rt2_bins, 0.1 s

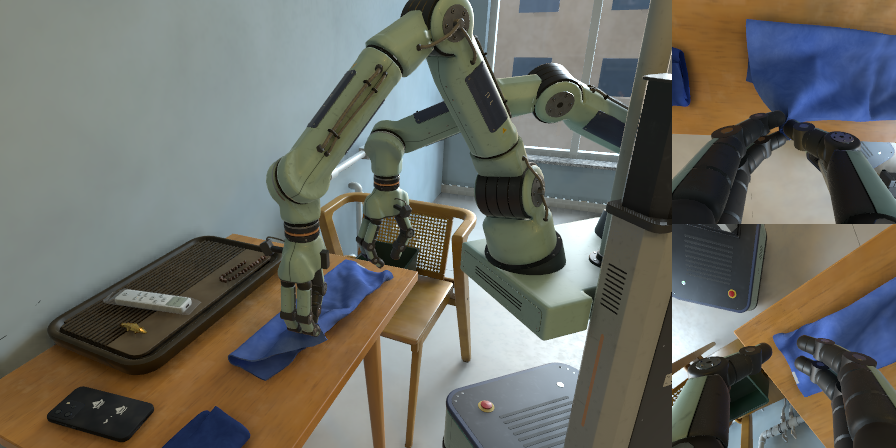R 205 450 822, 1 0 -100, -16 99 0, 31, tips 0 -27 177, 15 26 178, -15 26 178. L -41 709 852, 0 0 -100, 78 -63 0, 0, tips 0 11 177, 15 -7 178, -15 -8 178. Camera -782 873 1384, 87 -26 -41, -30 -95 -4

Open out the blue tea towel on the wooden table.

0 124 129 127 128 129 142 204 128 128 128 128 128 128 128 128 128 128 128 128 128 128 128 255 128 128 128 128 128 128 128 128 128
